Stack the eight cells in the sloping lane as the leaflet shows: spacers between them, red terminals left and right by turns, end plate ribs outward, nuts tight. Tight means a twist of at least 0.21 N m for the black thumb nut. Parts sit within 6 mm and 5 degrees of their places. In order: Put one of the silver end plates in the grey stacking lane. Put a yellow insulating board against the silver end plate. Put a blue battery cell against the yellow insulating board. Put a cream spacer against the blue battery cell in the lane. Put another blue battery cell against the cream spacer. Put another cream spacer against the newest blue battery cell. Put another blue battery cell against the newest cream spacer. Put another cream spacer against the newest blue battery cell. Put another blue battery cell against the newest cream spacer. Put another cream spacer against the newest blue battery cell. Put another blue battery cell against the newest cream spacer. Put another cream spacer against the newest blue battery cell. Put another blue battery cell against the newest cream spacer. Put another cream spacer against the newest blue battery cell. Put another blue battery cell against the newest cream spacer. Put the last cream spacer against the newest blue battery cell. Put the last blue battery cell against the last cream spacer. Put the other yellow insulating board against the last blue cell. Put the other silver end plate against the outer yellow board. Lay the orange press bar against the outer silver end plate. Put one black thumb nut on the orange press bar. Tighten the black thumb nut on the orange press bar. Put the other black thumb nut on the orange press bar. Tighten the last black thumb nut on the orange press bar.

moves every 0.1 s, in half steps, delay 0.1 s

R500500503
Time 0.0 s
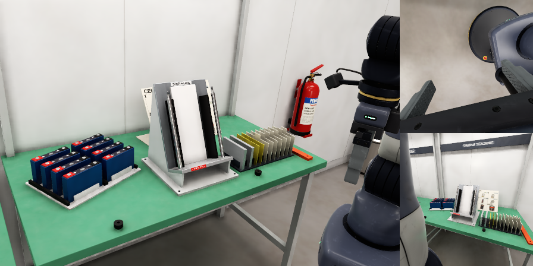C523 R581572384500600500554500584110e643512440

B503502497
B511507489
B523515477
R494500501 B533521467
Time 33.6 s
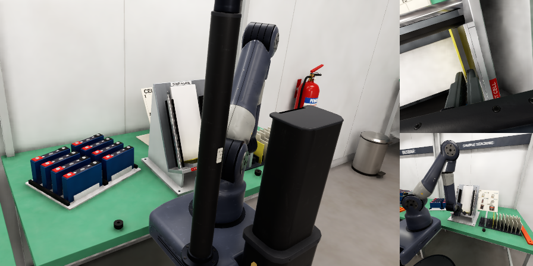C523 R521649536453556568532583454006e549532497

R510488488
R514482479
R518480474
R515480475
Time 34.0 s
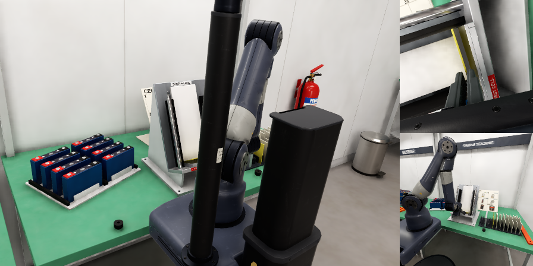C523 R523646533453556568532583454006e550529494

R511488484
R504494493
hold
hold
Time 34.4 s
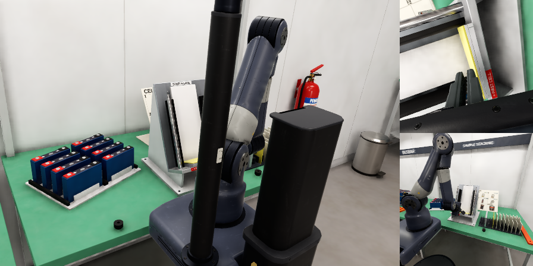C523 R525644530453556568532583454006e552527488

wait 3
R500500500
hold
hold
R497496497496496499500
R490492491493492496500
R476486481486488492500
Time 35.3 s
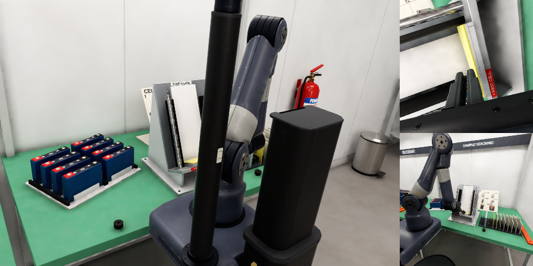C523 R525644529452558566534581453006e551526487

R464482473480484488505
R454478471481484486500
R447476473482484489511
R442478476484484489500
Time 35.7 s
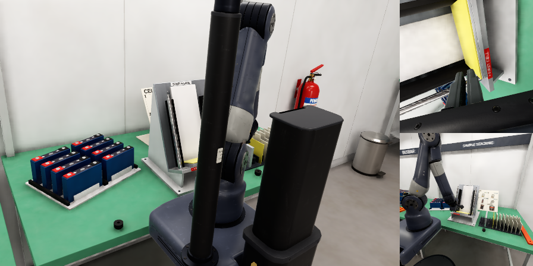C523 R516640524451570552546572447006e539518475

R442480478484486489516
R440482477486486492500
R439484481487488494512
R440486485487488494500
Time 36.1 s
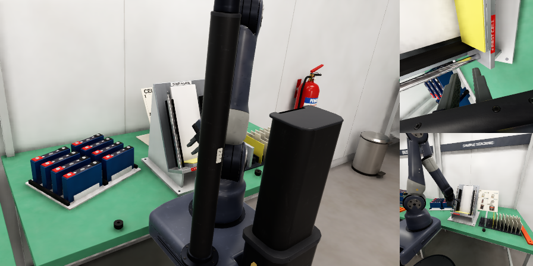C523 R503636519452578539557562446026e529513462

R441488490487488494505
R439492496489488495500
R436494499490490493505
R437494501490490493500
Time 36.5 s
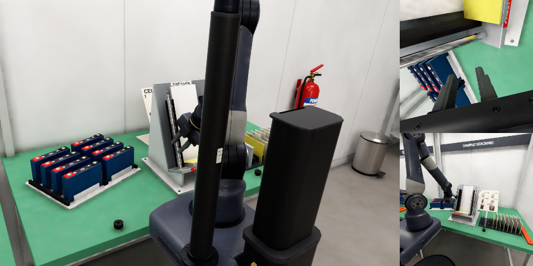C523 R490634517453584528564554446036e525513457

R437492503489490495505
R431492510490492493500
R425492515490492493500
R419494521490492491500
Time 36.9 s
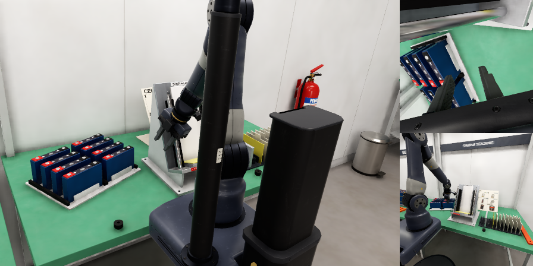C523 R475632519457588518571546447042e521513460

R420496528492494492500
R412500532493494490500
R414504534493496490505
R417506539493498488500
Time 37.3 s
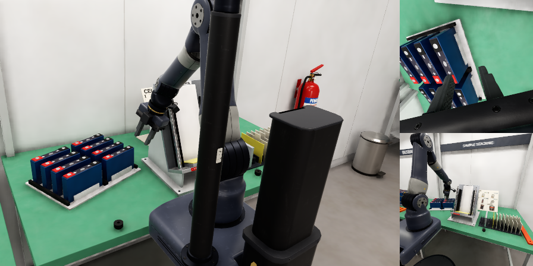C523 R457632525464593510577536448043e512516468

R420508542493498488497
R422510543493498488500
R424512543494498486500
R424514543494500486500
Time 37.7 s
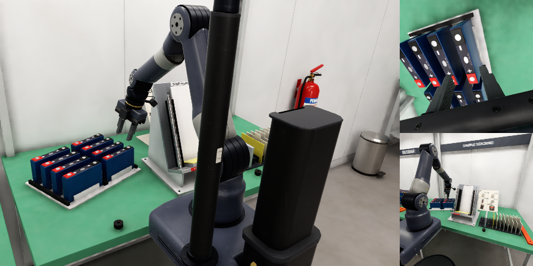C523 R439634534474596505581525448044e498523479

R421516545495500486500
R423518545496500484500
R425518546496500484500
R430518543497500487500
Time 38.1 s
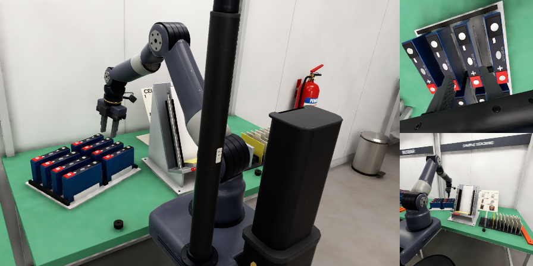C523 R422638543486599500584512447044e483536490

R434516542499500487500
R438514537501500490500
R443514534500500492500
R448514529500500492500
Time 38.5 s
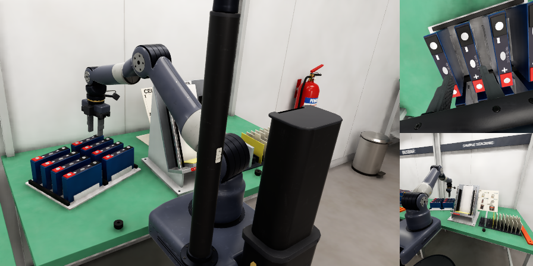C523 R407642552495600499584504447044e470553497

R456512523502500494500
R469508516503500497500
R482504512
hold
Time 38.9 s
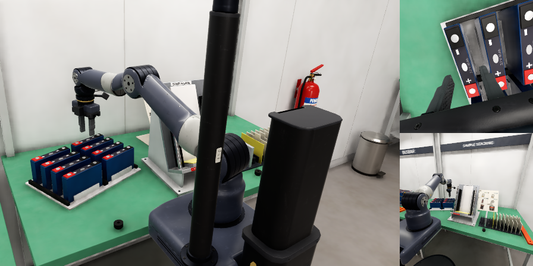C523 R398645557500600500585500447044e462571501

hold
R502498501
R502498501500500500500
hold
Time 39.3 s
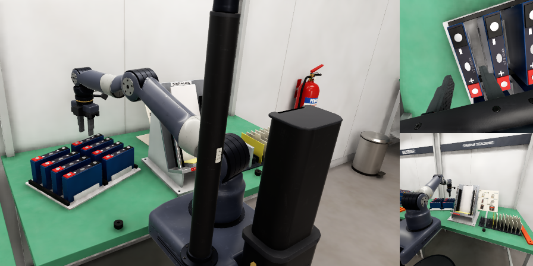C523 R398645557500600500585500447044e461573502

hold
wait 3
R504496499
hold
hold
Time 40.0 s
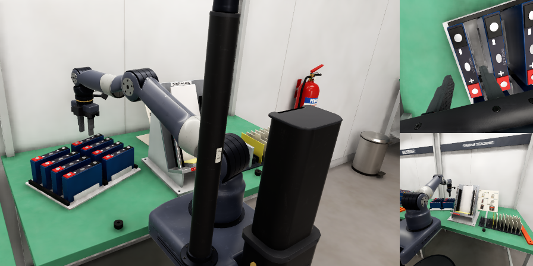C523 R398645557500600500585500447044e461573502

hold
R504510499
R504522499
R506534500500502500500
R504542499
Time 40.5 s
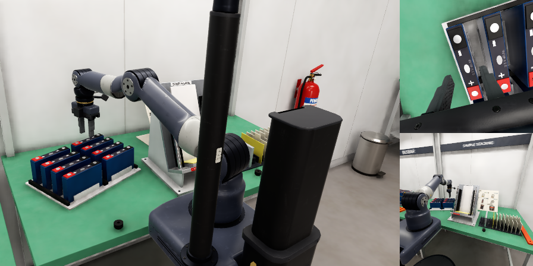C523 R398647557500600500585500447044e461574502

R504542499
R504538501
R504526501
R502516501
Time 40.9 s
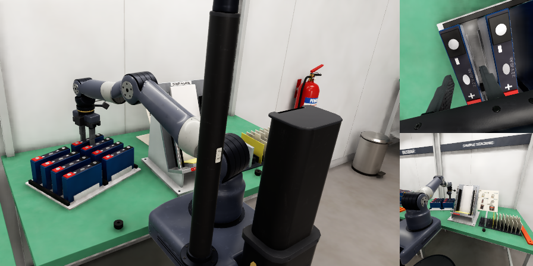C523 R399656557500600500584500446044e461577503

R502506499
hold
hold
R502498501500500500460
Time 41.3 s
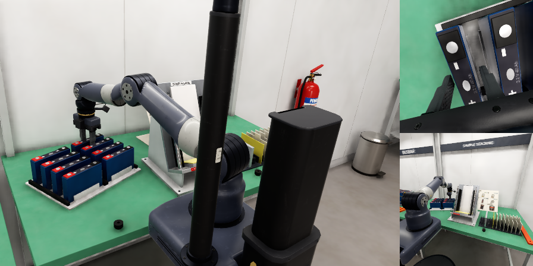C523 R399659557500600500584500446044e460578503

R502498501500500500460
R502498499500500500460
hold
hold
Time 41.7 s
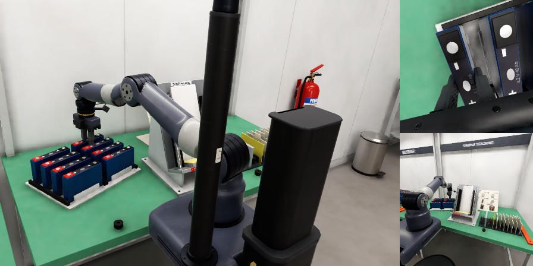C523 R399659557500600500584500446027e460578503

hold
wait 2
R502486499
R502474499
R502452501
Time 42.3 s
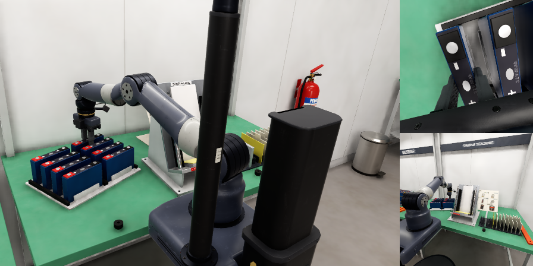C523 R399658557501600500584499446027e460578503

R502436501
R504424501
R504424499
R505430497501500504500
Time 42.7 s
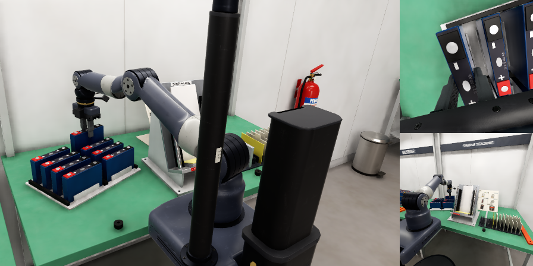C523 R399645557500600500584500446027e461573502

R507434496502500507500
R514438494503498511500
R524446490504498516500
R533454484505498518500
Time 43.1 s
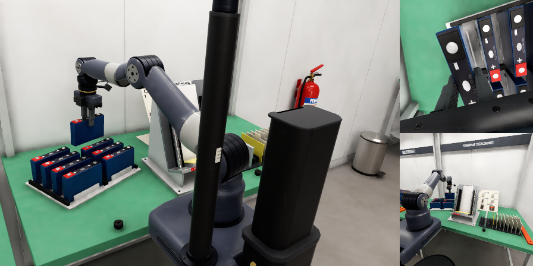C523 R401633556494600502584506447027e465562500

R542454476507498521500
R549456466506498522500
R559458460504498522500
R566462456502498521500
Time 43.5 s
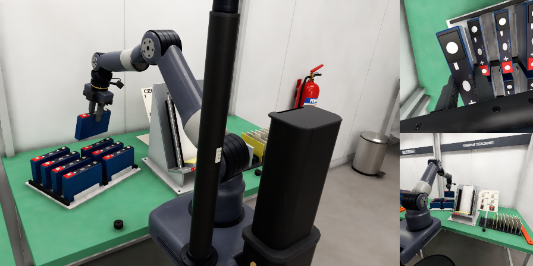C523 R410625551478597506583522449027e478542492

R569464455502498521500
R569468453503498519500
R567472452503500518500
R567476452502500515500
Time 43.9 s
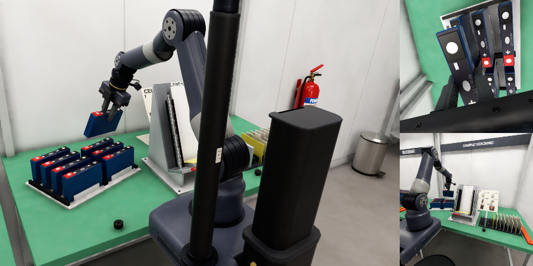C523 R424619541463593508579536450027e493526482

R568478450502500515500
R568480448503500513500
R568482448503500513500
R570482451503502513500
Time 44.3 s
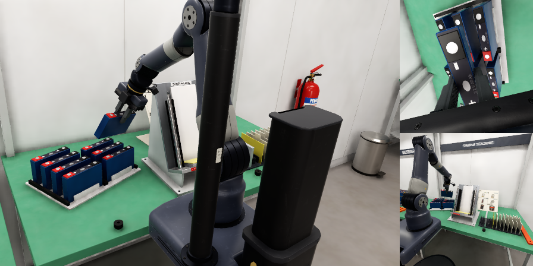C523 R438616530453588510575545451027e507518470

R573484454503504513500
R574484456503504511500
R574486456504504509500
R574488458504506509500
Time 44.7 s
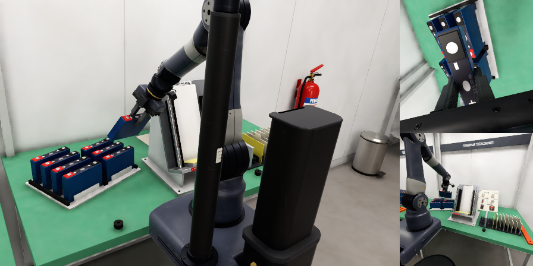C523 R454614520446583513569552450027e518513458

R576492459506508510500
R578490459507510510500
R575490461506510508500
R577494463506512508500
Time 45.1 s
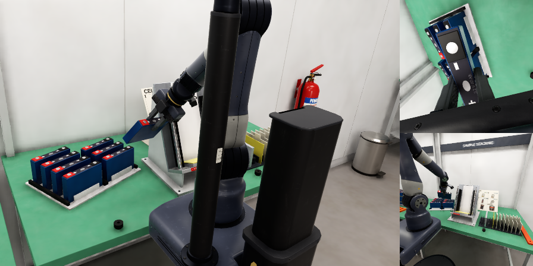C523 R470612512442579520562559449027e528512442

R577502469508514508500
R582510475510516507500
R578514482511516505500
R574520496511516505500
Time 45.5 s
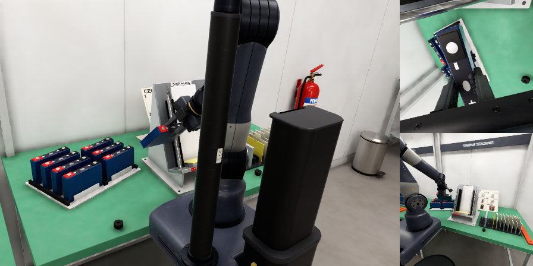C523 R487614505441574531554565447027e529514426

R572524510511516505500
R570528526512514503500
R567530535512514503500
R564530540510514503500
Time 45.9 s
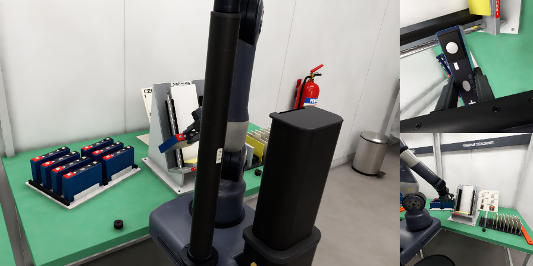C523 R502620508444570544546571447027e523513429

R563530542510514503500
R562534546512514503500
R559538548513514504500
R555540550513514504500
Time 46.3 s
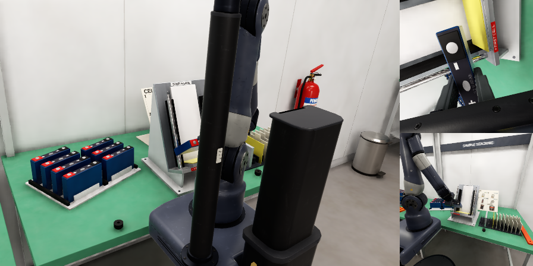C523 R515628517448565556540576448027e529512451

R548536551513514504500
R539528540512510503500
R527520528508506502500
R513508514
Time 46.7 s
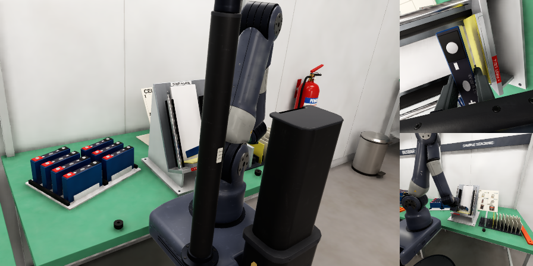C523 R525636527453560565534580451027e542517472

R501500504504502501500
hold
hold
R497500503
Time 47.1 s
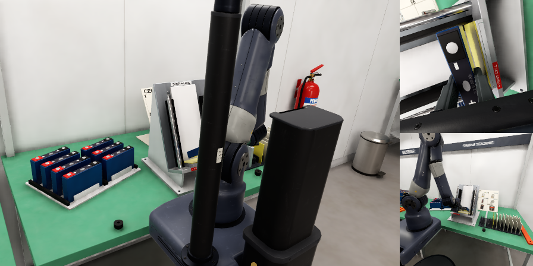C523 R526637528454559567534581452027e545519476

R493506509
R488514513503498503500
R484518519
R484520520501500502500
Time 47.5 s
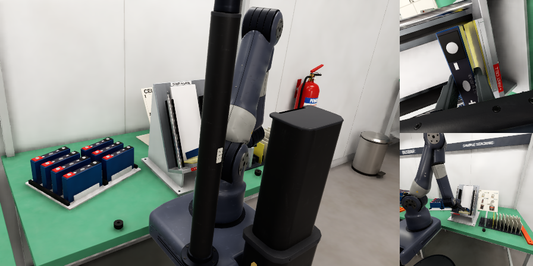C523 R524639530453558567534581452027e545521480

R484516520501500502500
R487512517
R485512517
R487510517
